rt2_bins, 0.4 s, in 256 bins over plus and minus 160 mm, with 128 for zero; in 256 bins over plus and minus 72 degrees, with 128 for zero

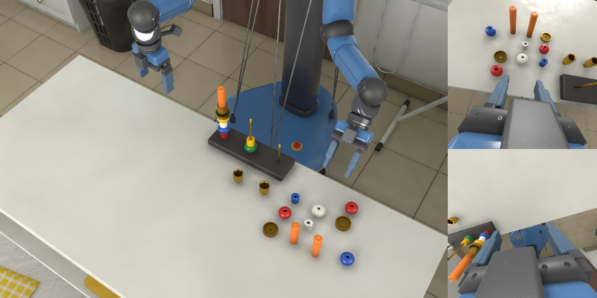R 638 2 206, 0 0 -100, 0 -100 0, 94. L 484 531 86, 70 10 -71, 13 -99 -1, 54. Camera 1276 889 1217, -44 -44 -78, -67 74 -4

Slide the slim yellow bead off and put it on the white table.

0 128 128 128 128 128 128 0 123 66 137 128 128 128 108
